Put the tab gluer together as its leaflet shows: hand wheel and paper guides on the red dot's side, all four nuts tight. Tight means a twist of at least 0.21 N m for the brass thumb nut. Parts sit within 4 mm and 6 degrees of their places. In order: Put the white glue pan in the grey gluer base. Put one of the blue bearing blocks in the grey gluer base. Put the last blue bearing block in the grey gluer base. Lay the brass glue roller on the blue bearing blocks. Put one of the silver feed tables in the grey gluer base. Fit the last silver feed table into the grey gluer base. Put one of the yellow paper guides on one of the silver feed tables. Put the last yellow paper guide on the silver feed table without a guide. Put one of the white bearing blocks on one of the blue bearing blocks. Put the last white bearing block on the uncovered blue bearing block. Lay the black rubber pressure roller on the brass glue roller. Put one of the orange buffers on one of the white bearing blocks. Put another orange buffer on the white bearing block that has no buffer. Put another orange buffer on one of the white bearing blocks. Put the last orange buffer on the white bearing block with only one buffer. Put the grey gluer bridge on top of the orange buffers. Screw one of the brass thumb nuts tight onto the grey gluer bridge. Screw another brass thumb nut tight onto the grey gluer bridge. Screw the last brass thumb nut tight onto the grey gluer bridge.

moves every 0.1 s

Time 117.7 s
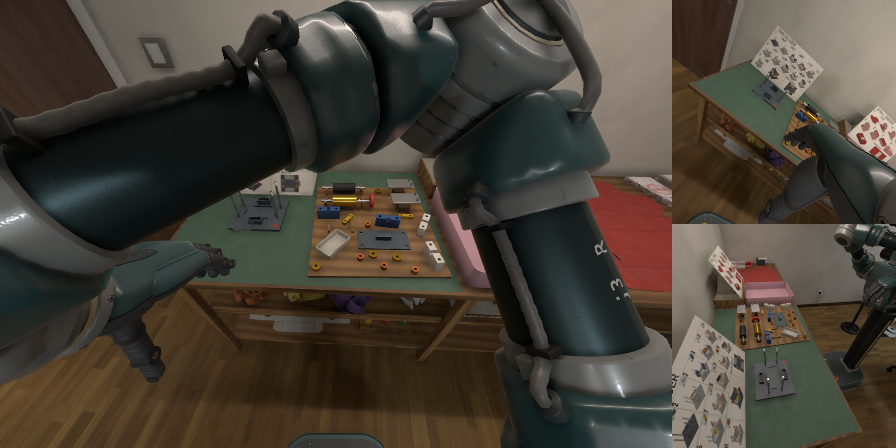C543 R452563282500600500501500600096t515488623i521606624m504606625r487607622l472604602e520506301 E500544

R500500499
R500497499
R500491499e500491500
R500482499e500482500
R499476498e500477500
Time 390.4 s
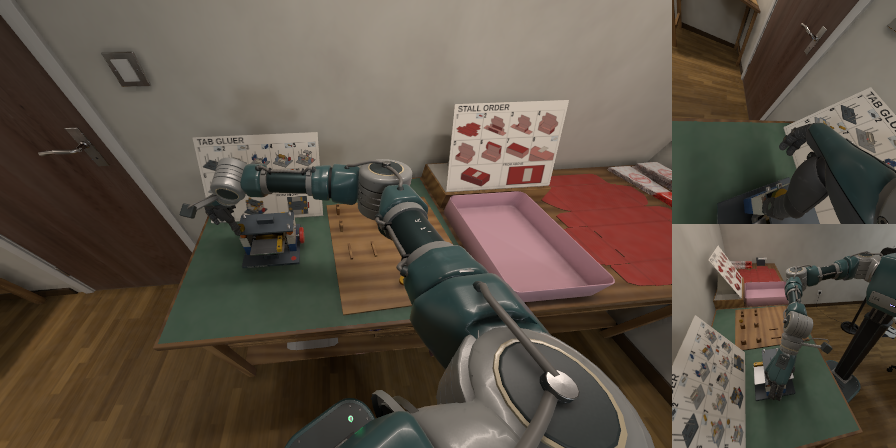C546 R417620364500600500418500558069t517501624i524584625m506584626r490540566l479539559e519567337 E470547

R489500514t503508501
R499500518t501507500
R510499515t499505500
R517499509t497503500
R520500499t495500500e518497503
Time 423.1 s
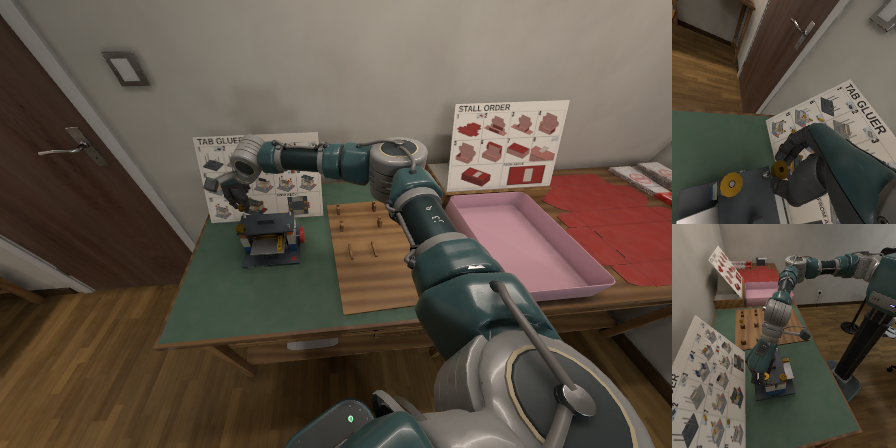C546 R426614378500600500418500557021t515527624i524563625m506564626r490541560l479540554e524557338 E470547

Rt500509498i499497499r500500499l500500499
Rm500495498r500501498l500501498
R500499498t500506498i500497499m500496498
R500500496501500500500t500505499i500498500
R500500493l500500501
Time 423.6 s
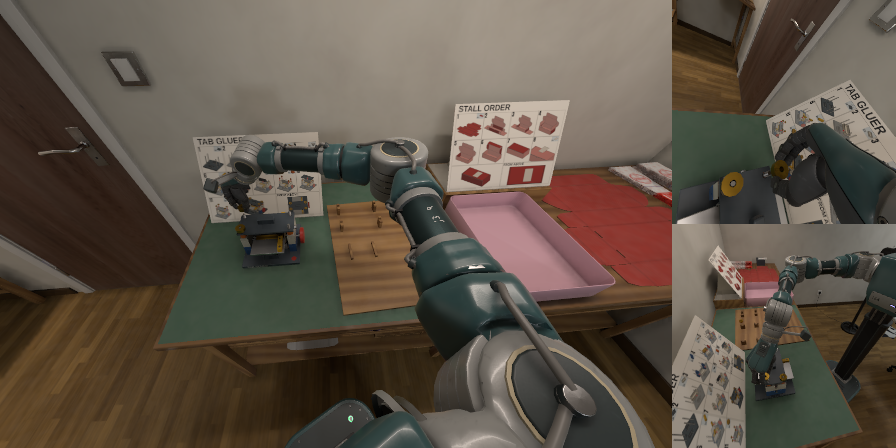C546 R426614378500600501418500557021t515528624i524563625m506564625r490542558l478541552e524557338 E470547

R500501492501500500500t500508498i499497499m500495498
R500501493502500500500l501500500
R500501495t500507499m500496499r500500499
R500501497l500500499
R500501499t500508498m500495498
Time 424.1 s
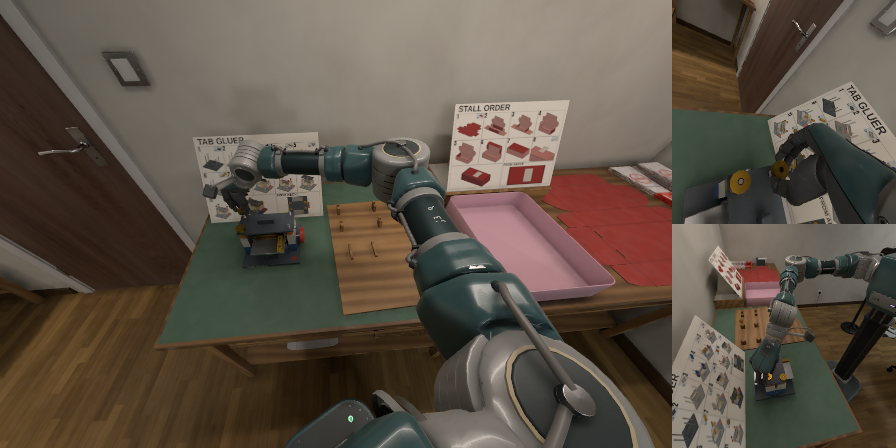C546 R427615375500600502418499557021t515528624i523562625m506564626r490542557l478541552e525557338 E470547

R500502499t500507498r500501499
R499503498t500506499i500498500m500496499r500501500
R499503498r500500501
R500503498t500507499
R500504498t500505498l501500501
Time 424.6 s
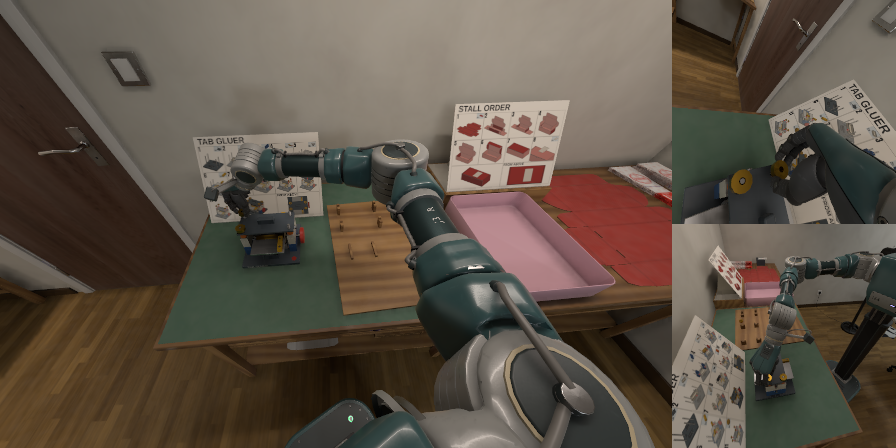C546 R427617375500600502418499557021t515528625i524563626m506564626r490542558l478541552e525558338 E470547

R500504499t500504499i499499500m500497499r500499501
Rt500503499r500499502l501499502
R500501498t500503500m500498499r500499503l500499502
R500500498l500499502
Rt499503499i500499499r500500502l500500502
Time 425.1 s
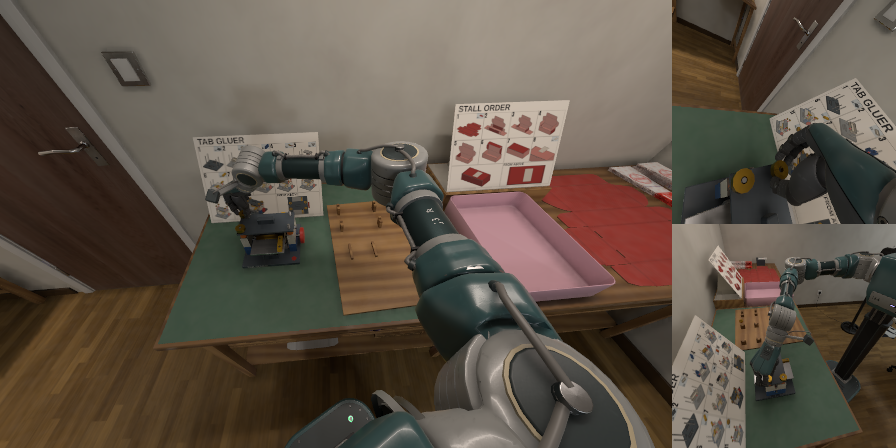C546 R427619375500600502418499557022t515527624i523563625m506564626r490541562l478540556e525559338 E470547

Rt499502499
Rr500500502l501500502
Rt500505499i500498500m500497499
Rt500509498i500496499m500495498r500500499l500500499
Rt500511498i499495499m500494498r500500497l500500498
R498499500t500508498i499497499m500496498r500500498
R491500505499500500500t500502500i500499500m500499500r500500501l500500501e486499499
R482501509t500499500i500501500m500501500
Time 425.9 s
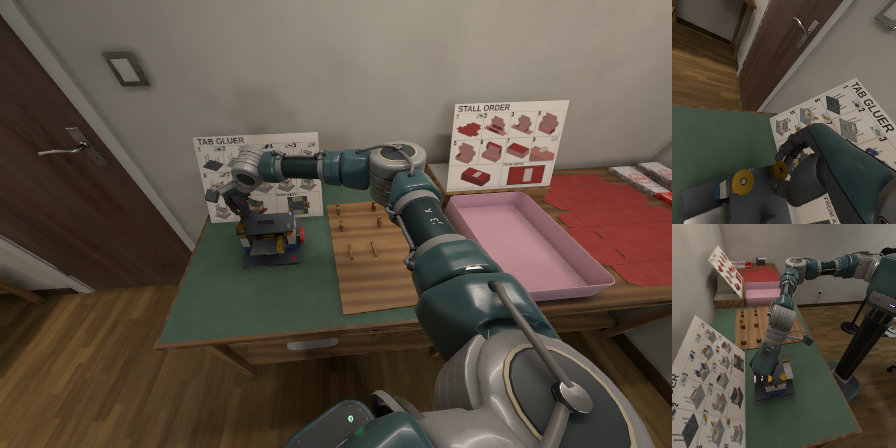C546 R425619376500600501418499558023t515524625i523561625m506562625r490541561l479540555e523559338 E470547

R477501505t500502500i500503501m500504501r500500502
R476503498500500500500t500508498i500504500m500504500
R477503500t501514499i500504500m500504500
R479502508t500515499i500508500m500507500l501500501
R490500515t498503499i500512500m500511500r500500502
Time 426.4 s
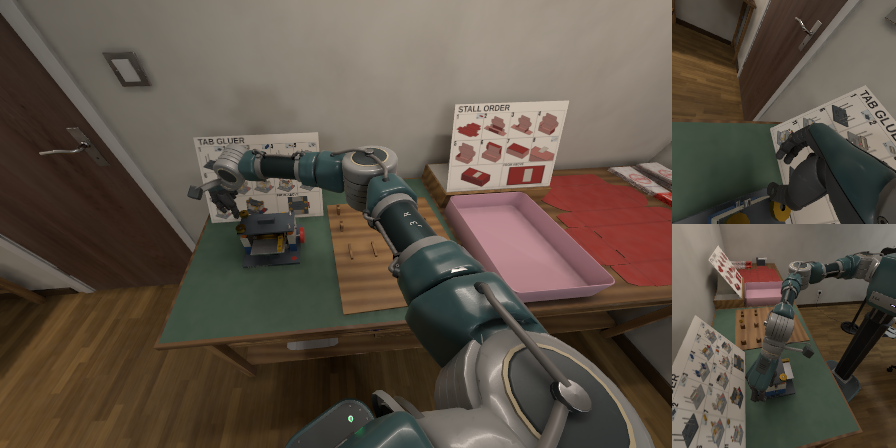C546 R415620379501600501418500558033t515520625i523568626m506569626r490541563l479540557e511560336 E470547

R500498516t499489500i500515500m500514500l500500502
R510498514t500488500i500512500m500512500
R516499508t500493500r500499501
R518500499t500497500l500499501
R518500490t499494500e522496504
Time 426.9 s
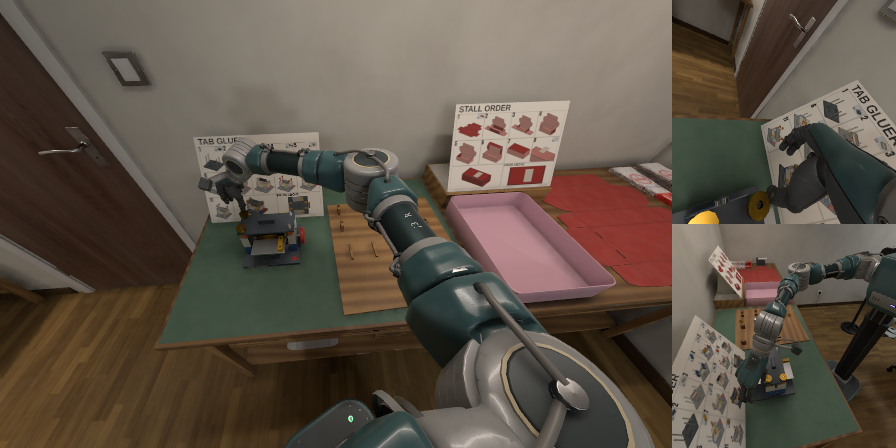C547 R420619385500600501418499558053t515516624i524584626m506585626r490540565l478540559e514561336 E470547

R511501481t500491500r500500501
R502501476t502489500
R489500478t505491500
R481499485
R478500495t507500501
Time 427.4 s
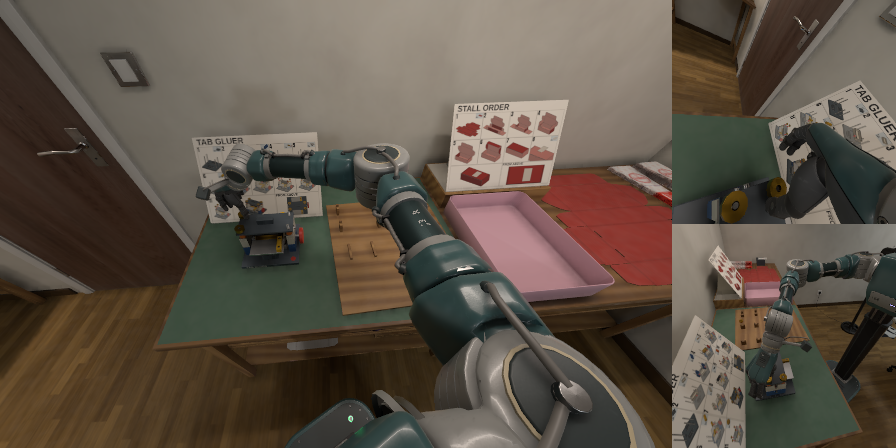C546 R419619378500600501418500557068t512501624i524584626m506585626r490540566l478539560e516559337 E470547

R480500505t506505501
R488500514t503508501
R499500518t500507500
R510499515t498505500
R517499509t496502500
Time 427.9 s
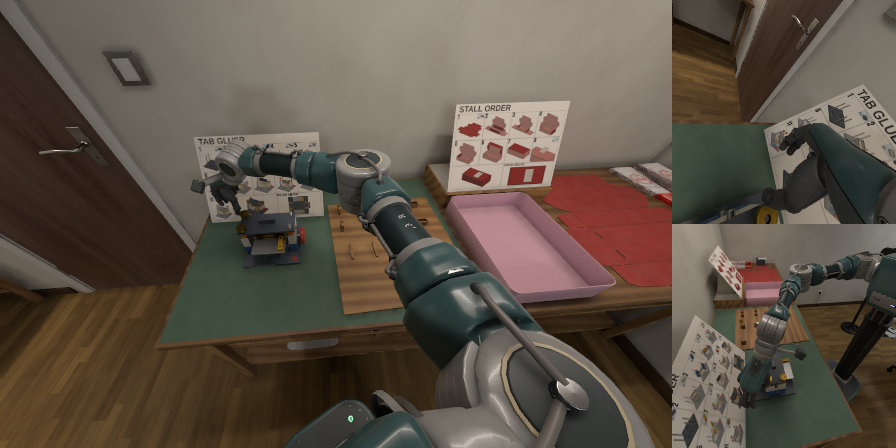C546 R416619384500600501418500558058t519511625i524584626m506585626r490540566l478539560e510561335 E470547

R520500499t496500500e519499504
R518501489t495495499e522496504
R511501481t496491500
R501501476t500488500
R489500478t503490500
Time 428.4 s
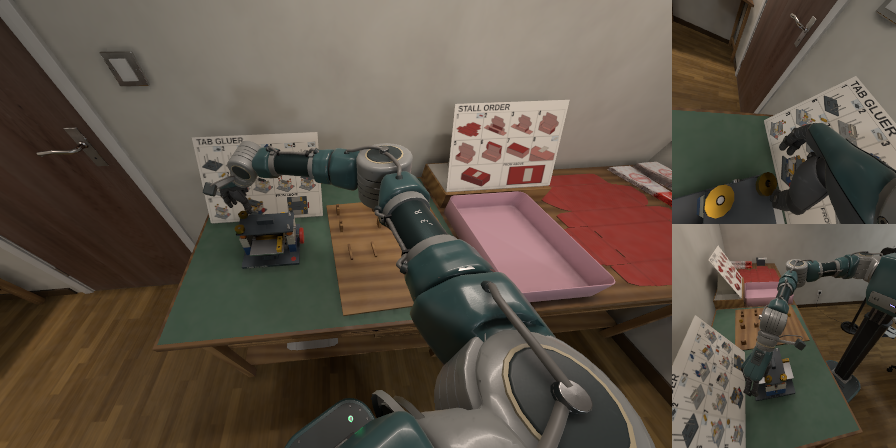C547 R422619380500600501418500558059t509511624i524584626m506585626r490540566l478539560e519559337 E470547

R481500484t507494500
R478500494t509499501
R479499505t508505501
R487499514t503507500
R498499518t500508500
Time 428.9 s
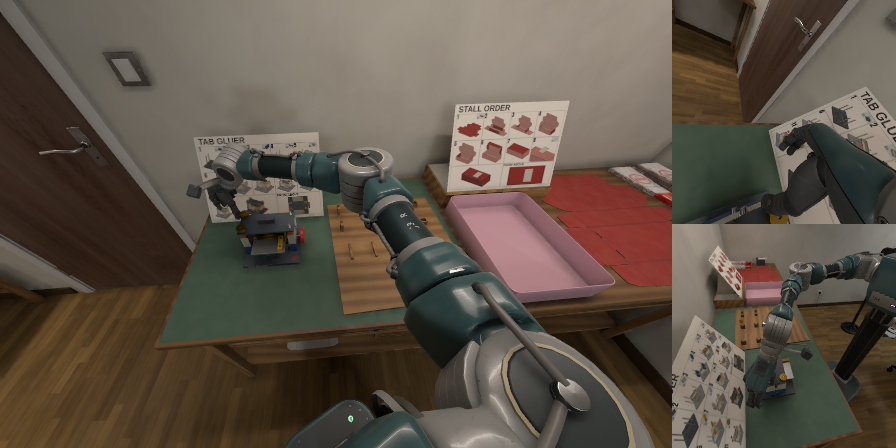C546 R414620381501600501418500558064t519505624i524584626m506585626r490540566l478539560e510561336 E470547

R510499515t498506500
R517499508t497503500
R520500499t495501500
R518501490t494495500e521497504
R511501482t496491500e516495503
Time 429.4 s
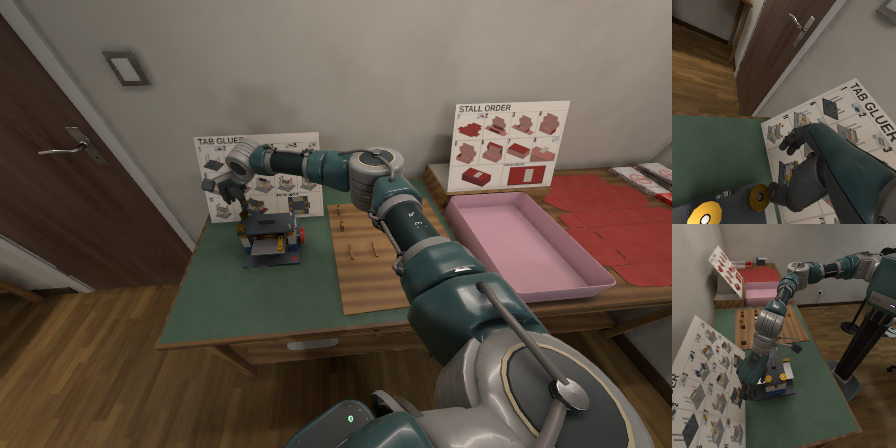C547 R421619385500600501418499558050t516519624i524584626m506585626r490540566l478539560e517560337 E470547

R502501476t500488501
R490500478t503489501
R481500483t506493501
R477500494t508499501
R479500504t509506501
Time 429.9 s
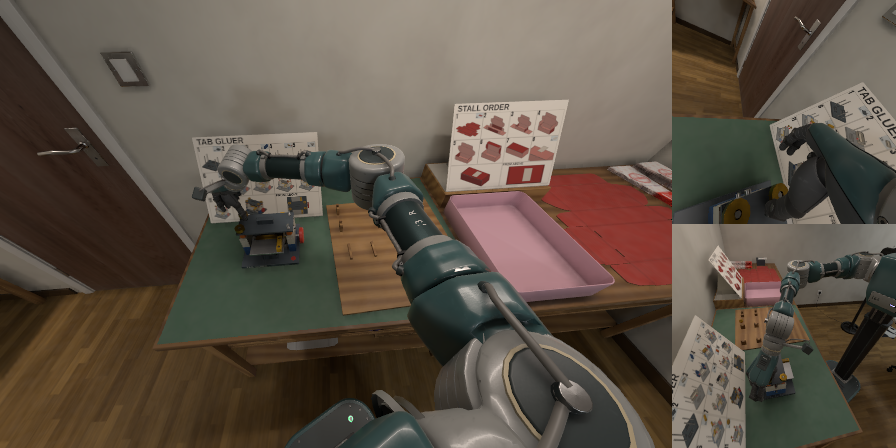C546 R418620378501600501418500557071t511499624i524584626m506585626r490540566l478539560e513560337 E470547

R488499513t505510501
R498499518t501511500
R510499515t499507500
R517499509t496505499
R519500499
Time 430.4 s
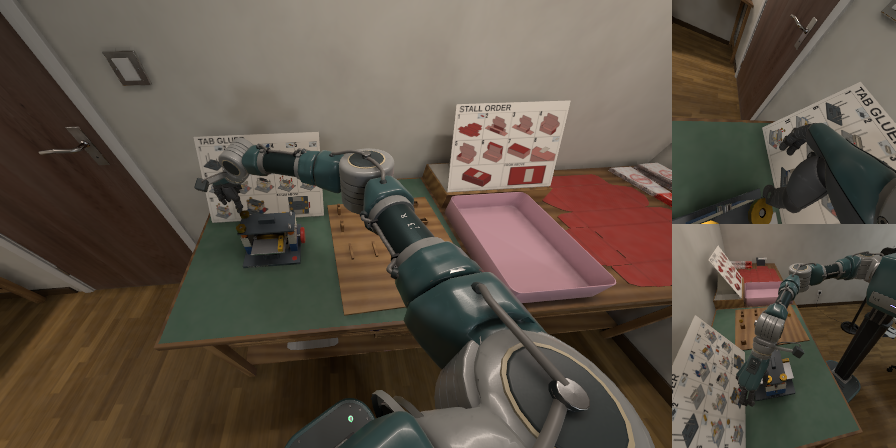C546 R418619385500600501418500558054t520515624i524584626m506585626r490540566l478539560e512561336 E470547

R518501491t494496500e520497504
R512501490t496492501
Rt499488501
Rt501489500
Rt502493500
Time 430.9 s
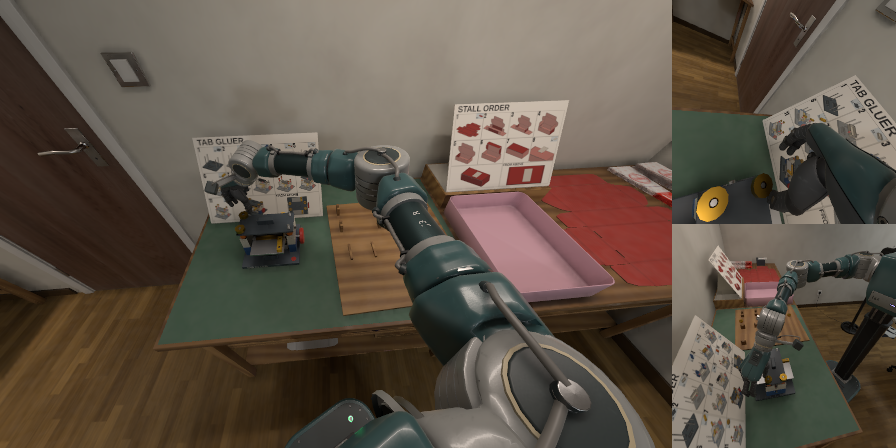C546 R422620383500600501418500558060t513509624i524584626m506585626r490540566l478539560e517560337 E470547

hold
Rt503498500
Rt503500500
R499499497t504501500
hold
Rt504502501
Rt504503501
Rt505503501
R498499493t505503500
R497500485t505504500
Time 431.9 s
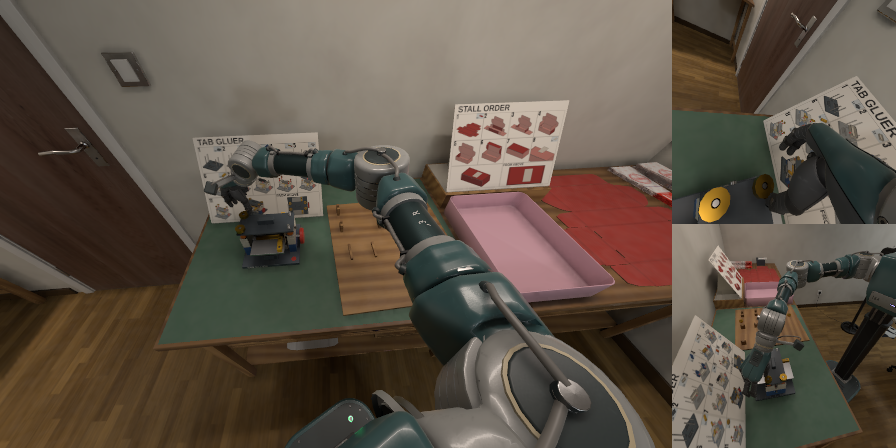C547 R422620383501600501418500557062t513507624i524584626m506585626r490540566l478539560e518560337 E470547

R493500480t506504500
R485499481t508504500
R479499490t509506501
R478499502t507508500
R485500511t500504500
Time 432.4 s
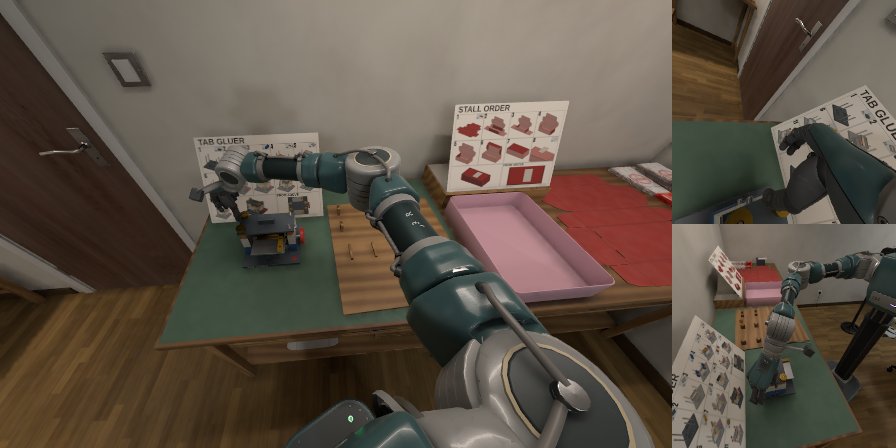C546 R416620378501600501418500557059t520511625i524584626m506585626r490540566l478539560e512561336 E470547

R495499516t496499500
R506499516t495498500
R514499512
R518500505
R520500496t496495500e519498505
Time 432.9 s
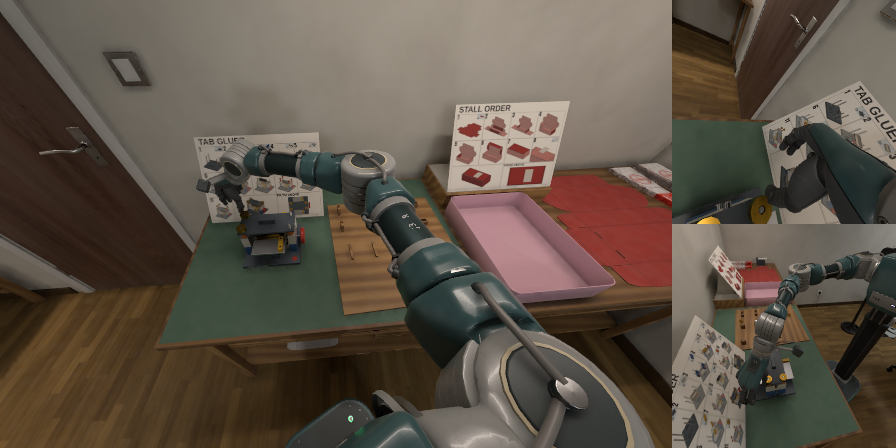C546 R418620385500600501418499558053t517516624i524584626m506585626r490540566l478539560e513562336 E470547

R516501486t496491500e520495504
R507501478t499487500
R495501477t502488500
R484499481t506492500
R479499489t508497501
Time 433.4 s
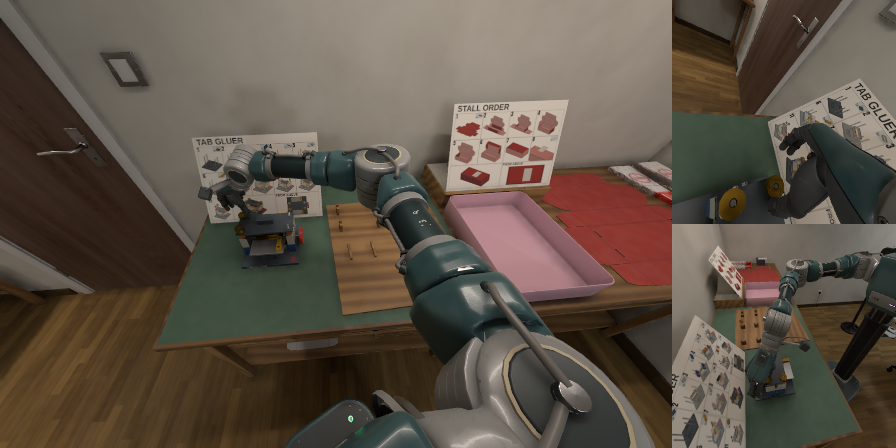C547 R421620379500600501418500558065t509504623i524584626m506585626r490540566l478539560e516560337 E470547

R479499500t508503501
R484500510t505507501
R494500516t502507500
R505499516t500505500
R514499513t497503500
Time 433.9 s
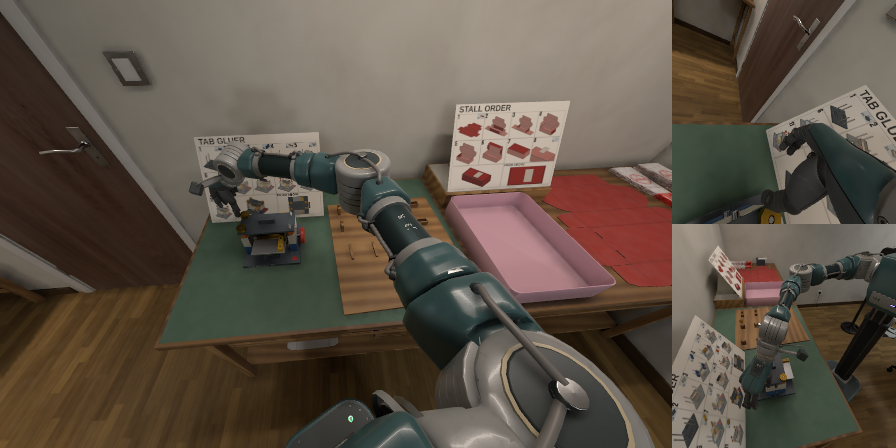C546 R414620382501600501418500558062t520507625i524584626m506585626r490540566l478539560e510561335 E470547

R519499505t495501500
R520501495t493498500
R515501486t494493500e518495504
R507501479t497488500e512497502
R495500477t501487500e501499500
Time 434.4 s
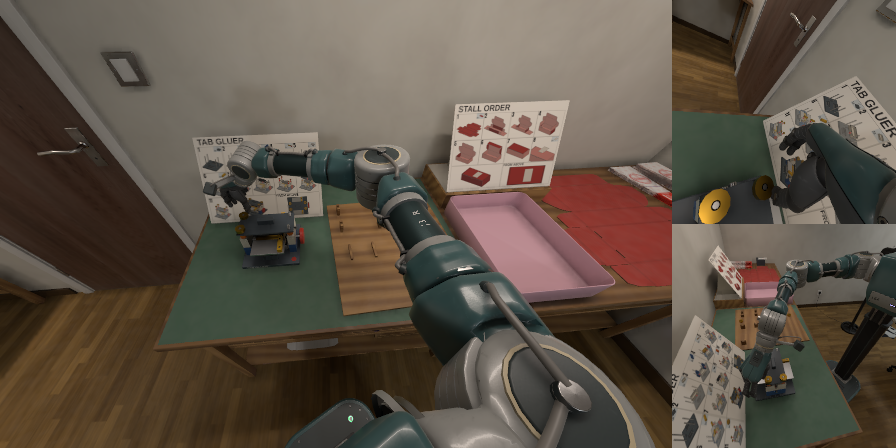C547 R422620382500600501418499558055t509514624i524584626m506585626r490540566l478539560e518560337 E470547

R485500480t505489500e491501498
R478500487t508495501e482502496
R474499497t510502501e474503494
R478499508t508508501e475504493
R490500519t504509500e482504494
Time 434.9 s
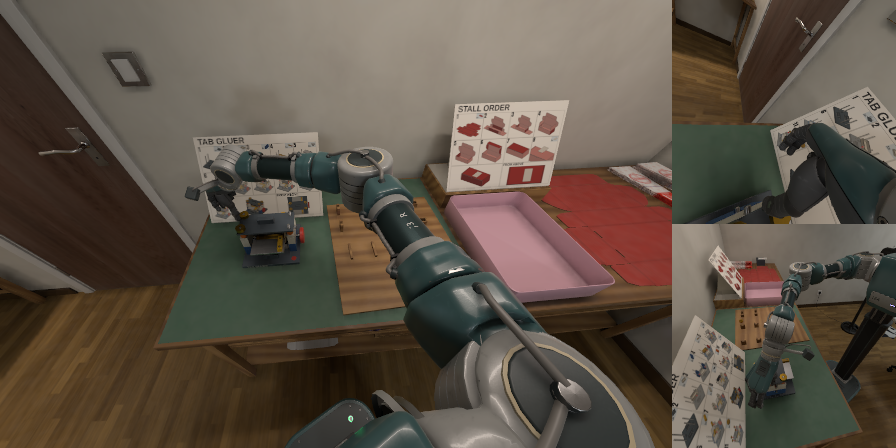C546 R413620379501600501418500557066t517503624i524584626m506585626r490540566l478539560e509560336 E470547

R507500521t500506500
R521499517t498503500
R527498505t497502500
R523499488
R512499478t499499500
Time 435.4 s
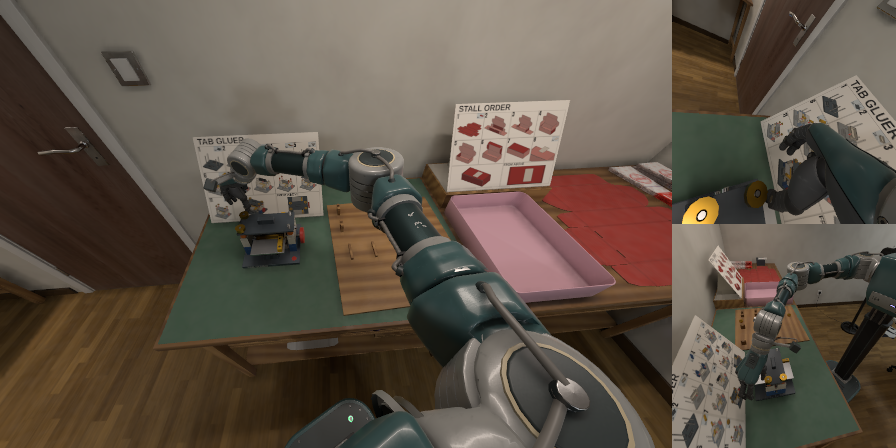C547 R422620385500600501418499558059t514511624i524584626m506585626r490540566l478539560e517561337 E470547

R500499478
R489500482
R482500484t505499501
R477499489t510501501
R473499495t515505502e473500494
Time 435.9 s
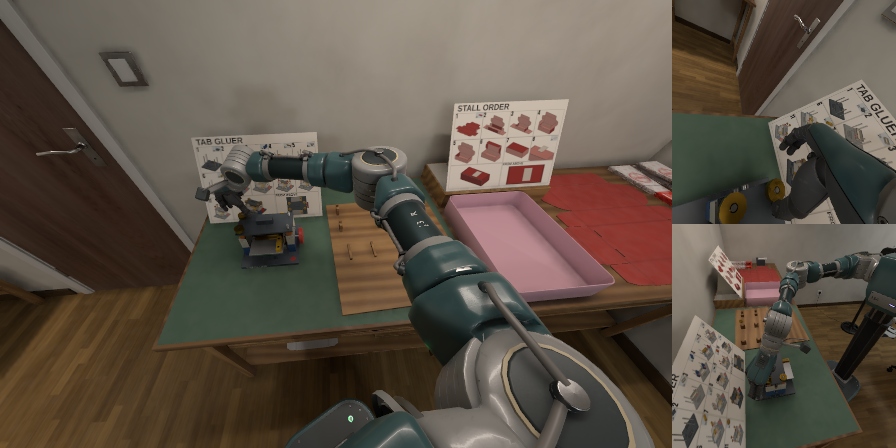C547 R419620378501600502418500557067t503502623i524584626m506585626r490540566l478539560e515560336 E470547

R475499503t520511502
R481498513t524518503
R492499518t526525502
R506500516t524531501
R515501502t523529499
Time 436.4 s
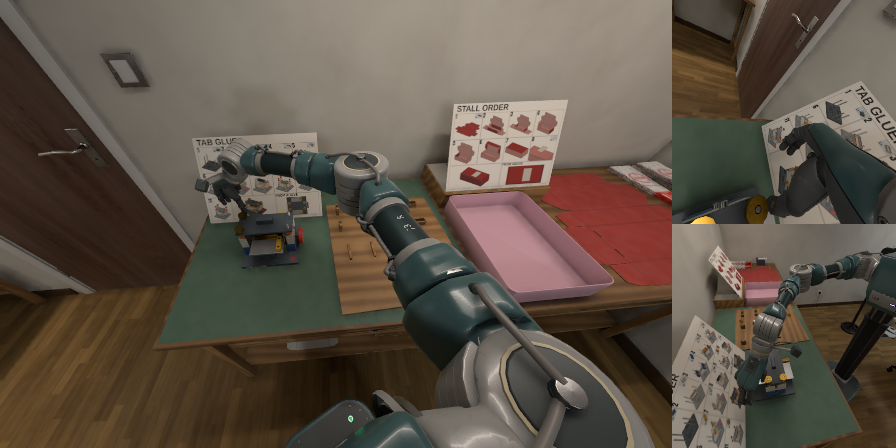C547 R416620386501600501417500556057t518512624i524584626m506585626r490540566l478539560e509562335 E470547

R522499487t509510498
R519496484t492494501
R511499488t489482503
Rt489472505
Rt488465504
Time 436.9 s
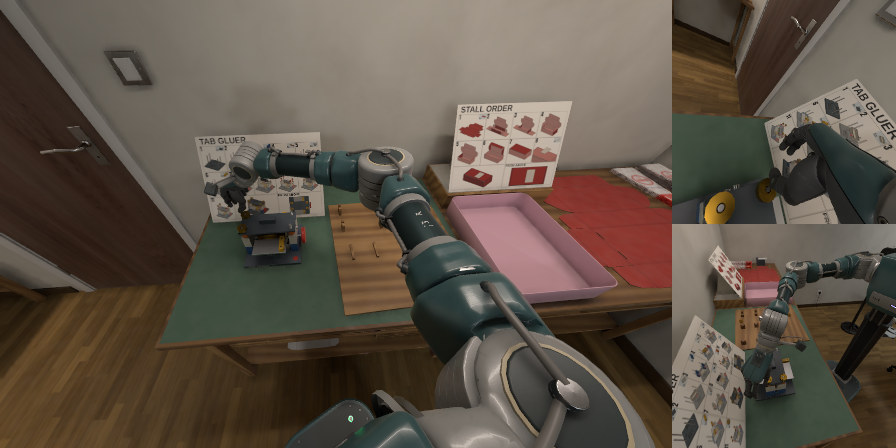C547 R423619382499600502418499558035t523535621i524584626m506585626r490540566l478539560e520561337 E470547

Rt487460502
Rt486456500
Rt485452498
Rt484449497
R510504499t484448495
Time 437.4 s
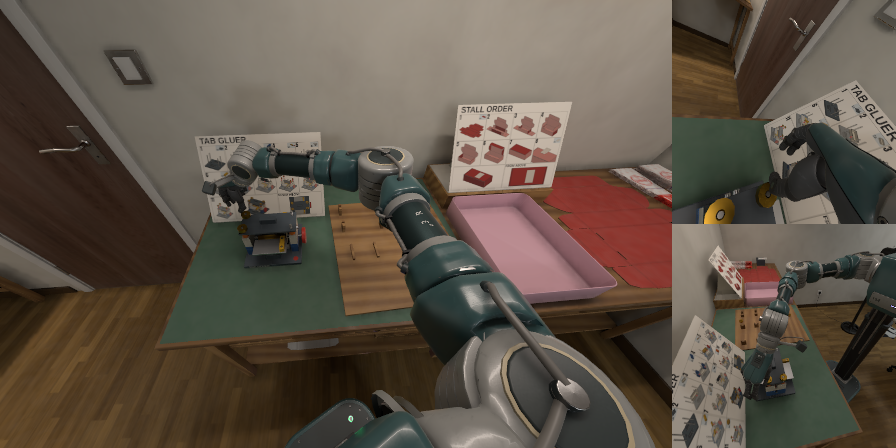C547 R422619381498600501419498558038t520531623i524584626m506585626r490540566l478539560e521560337 E470547

R505504500t484450495e490499499
R497504502t485452494e480500497
R490502500t493458495
R481496501t506502501
R482495502t510520505
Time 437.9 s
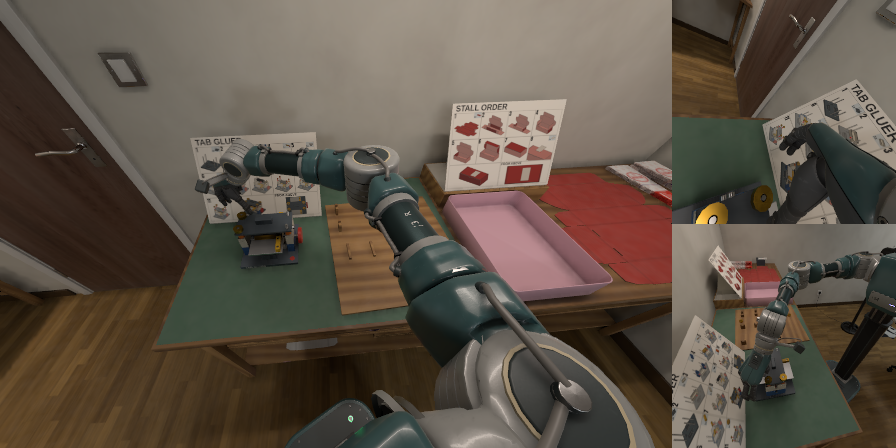C546 R416618383500600501418499558081t506488621i524584626m506585626r490540566l478539560e511560336 E470547

R489493500t509520504
R499490496t510521503
R505488492t510523501
R517495487t502506500
R524497483t499499500
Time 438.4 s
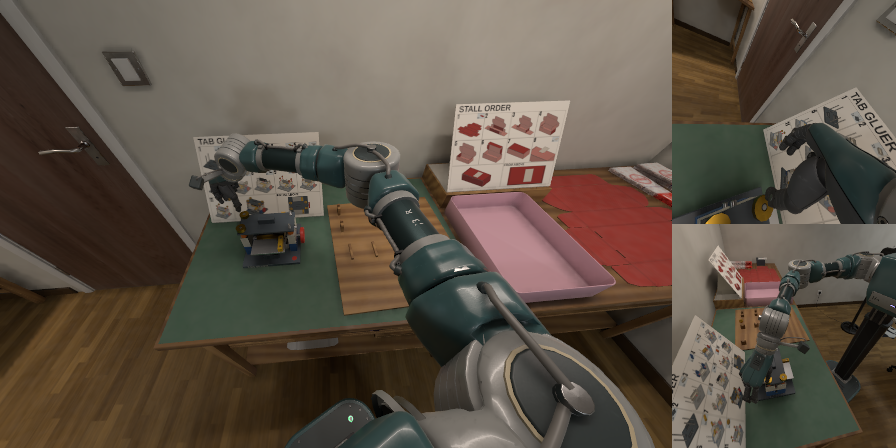C546 R417615382500600501418500557057t516512624i524584626m506585626r490540566l478539560e515558337 E470547

R525498482
R521499484
R513500489
hold
hold
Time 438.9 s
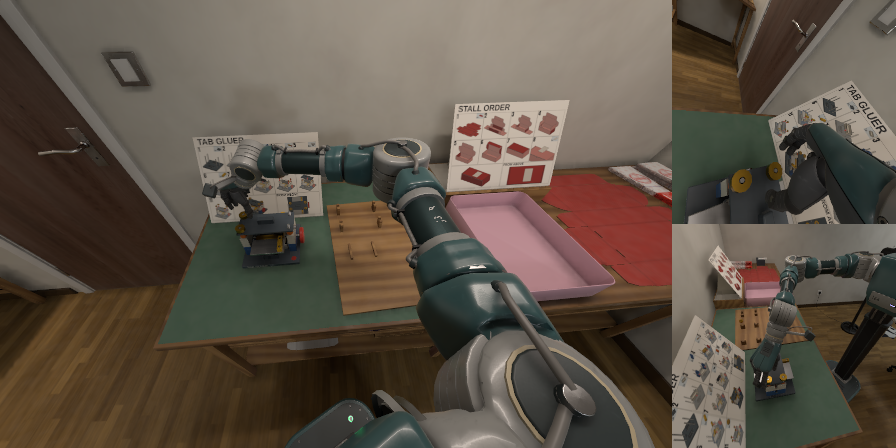C546 R427615375500600501418499558059t515510625i524584626m506585626r490540566l478539560e525557338 E470547

hold
hold
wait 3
R501499500
hold
R500500499
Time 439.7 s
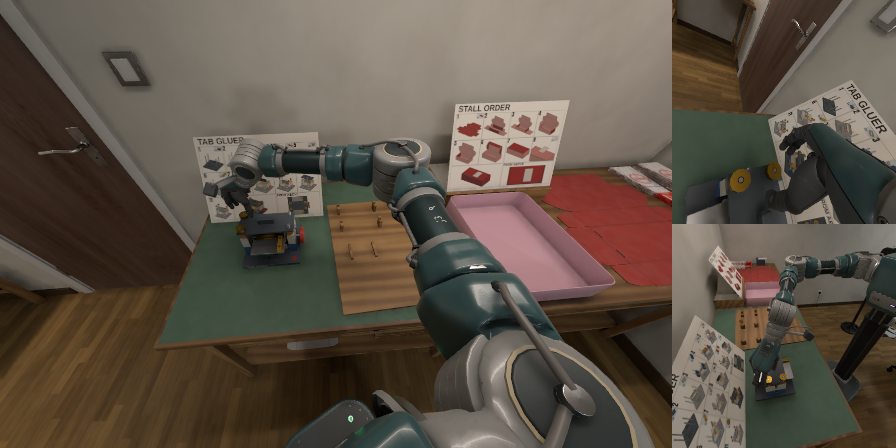C546 R427615375500600501418500558059t515510625i524584626m506585626r490540566l478539560e526557338 E470547

hold
hold
R499509498t500504500i500496500m500495500
R499517497500498500500e499505499
R500515498500486500500t500504500i500495500m500495500e498503500
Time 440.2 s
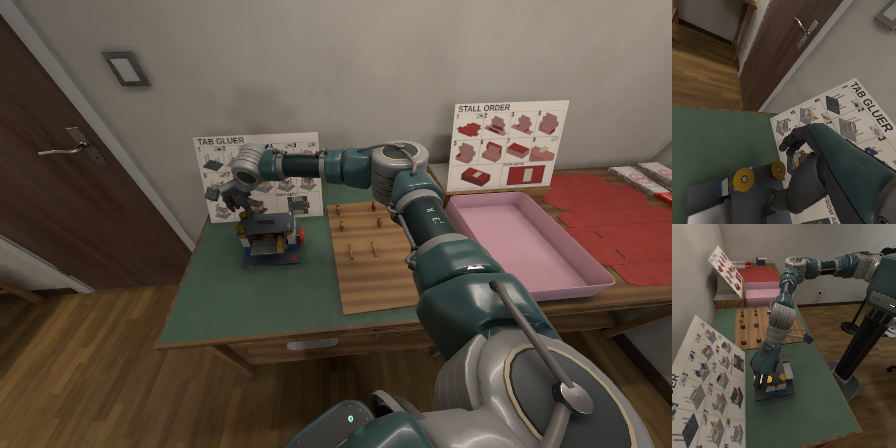C546 R427619375500600501418500557054t515512625i523581626m506581626r490540566l478539560e525559338 E470547

R500504499501472500500t500504500i500495500m500495500
R500499499501466500500t500504500i500495500
R500500498500463500500t500504500i500497500m500497500
R500500499500462500500t500505499i500497499m500496499r500500499
R499500498500466500500t500501500i500500499m500499500r499500500e474518494
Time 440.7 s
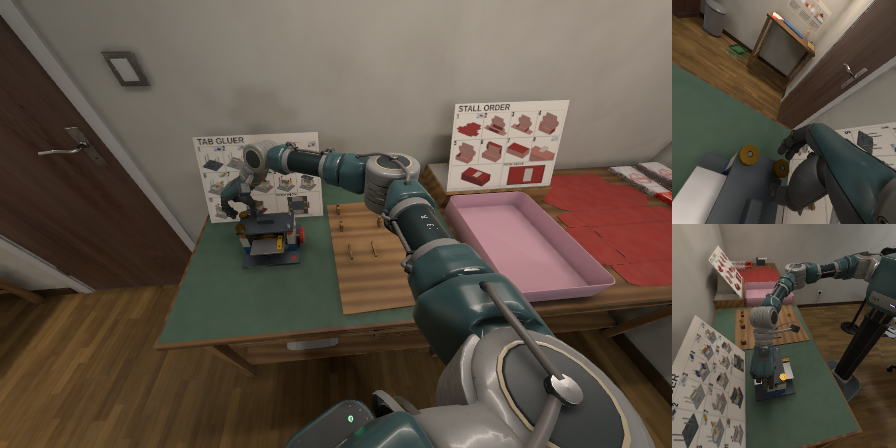C546 R427620375500600501400500501041t515518624i523575625m506575625r490540566l478539560e521565337 E470547

R499499497500480500500i500501500
R500500497500493500500
hold
hold
hold
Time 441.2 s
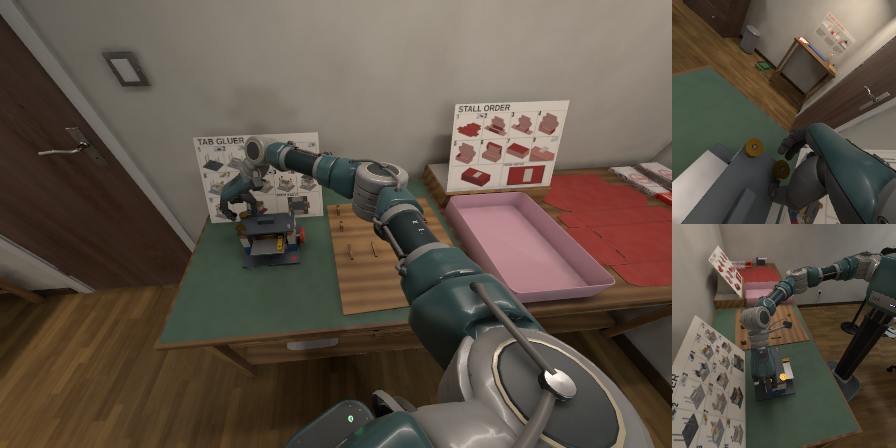C546 R427620375500600500401500483042t515518625i524576625m506575626r490540566l478539560e517567336 E470547

hold
R500499499501500500500t500502500i500499500m500498500
R500499500501499500500t500507500i500493500m500493500
Rt500512500i500488500m500487500
R500500499t500512500i500488500m500487500
Rt500511500i500489500m500494500
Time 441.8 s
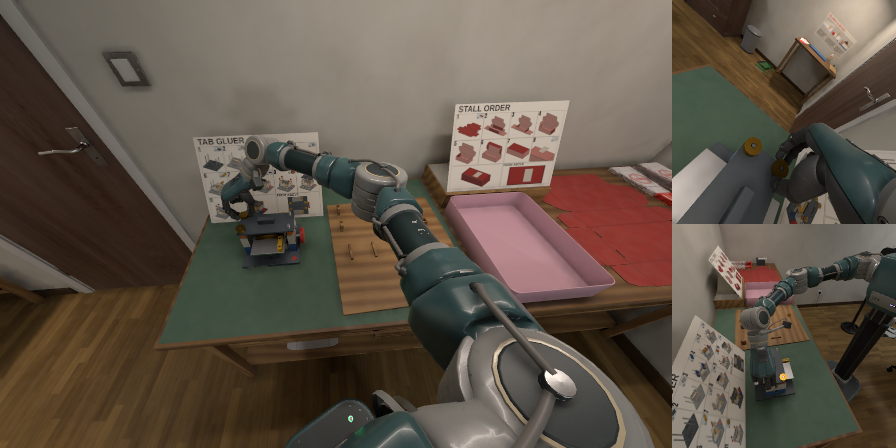C546 R427620375500600501402500482021t515528625i524565626m506564627r490540566l478539560e517567336 E470547

R501500498500501500500t500501500i500499500m500498499
R501500498500506500500t501514495i499495498m500492496r500500498l501500499
R500500498500512500500t503526490i498489495m499486493r500500497l501500497
R500499498500515501500t504532486i497485494m499482492
R500499499500515501500t505532486i497484494m499482492r500500497l501501497
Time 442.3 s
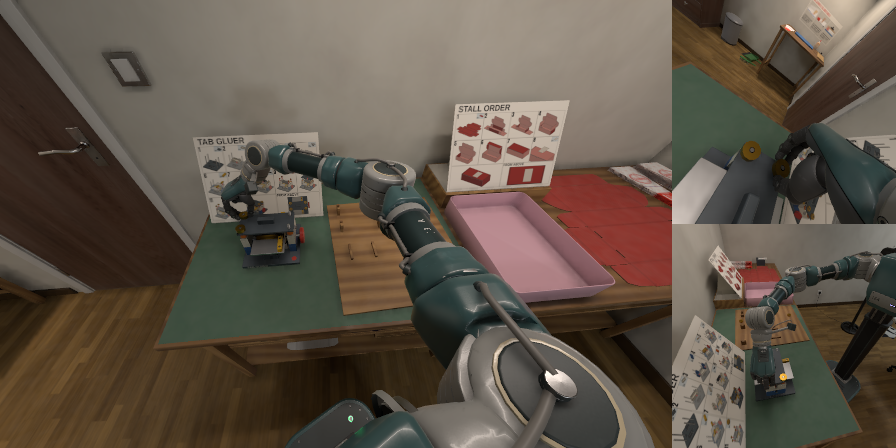C546 R427621375499600501400499499018t513531624i524563625m505564626r490540563l479539557e521567337 E470547

R499498499500515500500t507532486r500500497
R499498499501515500500m500482491l501501498
R499498500501516500500r500500497l500500498
R500498500500516500500
R500498499500515501500t509532485r500501497l500500498
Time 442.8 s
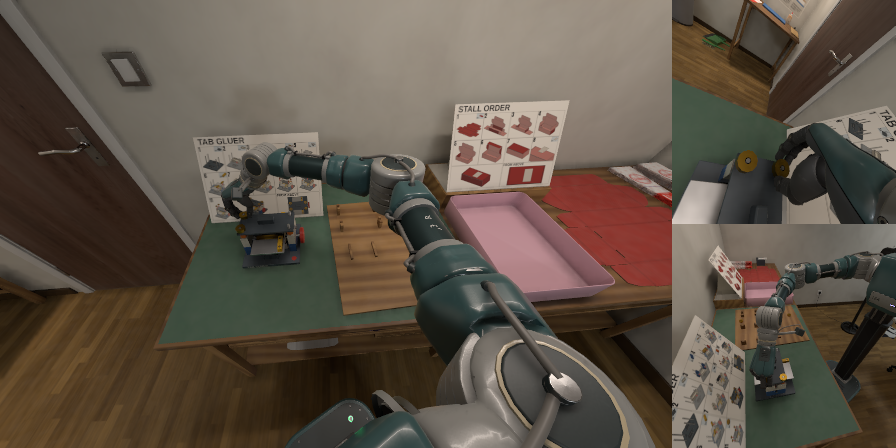C546 R427621375500600501403499524018t511531624i524563625m506564625r490540559l479540554e525565338 E470547

R500498499500515501500
R500498499500516500500
R500498499500515500500t511532486r500501498l500501499
R499498499500509500500
hold
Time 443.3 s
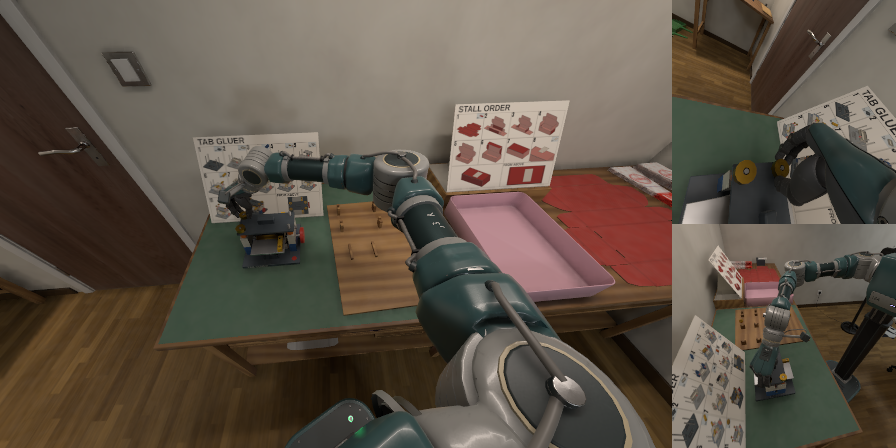C546 R427621375499600501411499546017t511531623i524563625m507563625r490541557l478541552e527563338 E470547

Rt513532486r500502499l500501499
hold
R500498499500502500500
R500498498500507500500e499496500
R499498498500512500500t513532485i497484494
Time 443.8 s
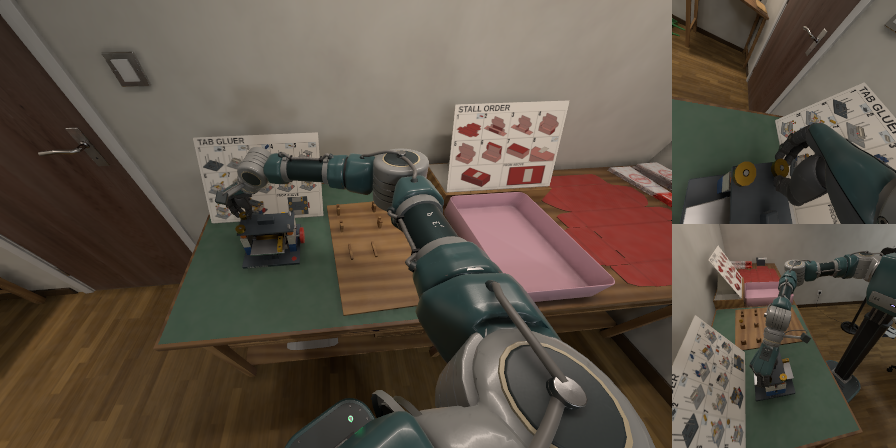C547 R427621375499600501413499549017t512531624i524563625m507563625r490543556l478542551e526562338 E470547

R499498498500515500500
R499498498500515500500
R499498498500510500500t514533485
hold
hold
